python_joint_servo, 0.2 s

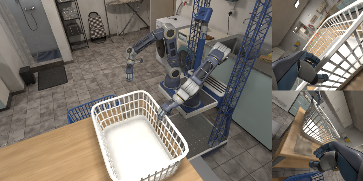R joints 11 4 -5 117 -125 -56 78, 609 -114 1053, 8 12 -99, 57 81 14, 21, tips 13 23 105, 18 56 105, 3 56 105, -11 57 103. L joints 116 21 89 110 12 28 -44, 613 371 1104, 22 0 -98, -98 1 -22, 40, tips 12 -13 104, 18 -66 106, 4 -65 105, -11 -66 102. Torso joints 460. Camera 980 925 1825, -28 -73 -63, -91 41 -6
right.servo_j([0.184, 0.070, -0.090, 2.043, -2.186, -0.969, 1.364])
right.gripper.move(0.021)
right.move_thumb(0.013, 0.023, 0.105)
right.move_index(0.018, 0.056, 0.105)
right.move_middle(0.003, 0.056, 0.105)
right.move_ring(-0.011, 0.057, 0.103)
left.servo_j([2.021, 0.370, 1.554, 1.917, 0.205, 0.484, -0.775])
left.gripper.move(0.040)
left.move_thumb(0.012, -0.013, 0.104)
left.move_index(0.018, -0.066, 0.106)
left.move_middle(0.004, -0.065, 0.105)
left.move_ring(-0.011, -0.066, 0.102)
torso.move(0.460)

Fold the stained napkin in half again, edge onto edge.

right.move_middle(0.004, 0.057, 0.105)
left.servo_j([2.048, 0.354, 1.580, 1.882, 0.211, 0.529, -0.765])
left.move_thumb(0.012, -0.013, 0.105)
left.move_ring(-0.011, -0.065, 0.102)
